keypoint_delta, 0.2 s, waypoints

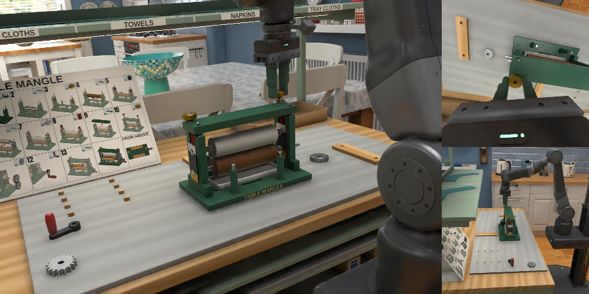R 121 195 950, 0 100 0, -72 0 -70, 28. Base. Camera 1184, -2 32 95, 100 7 0

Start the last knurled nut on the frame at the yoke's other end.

R499502499495500495504500504 B500500500
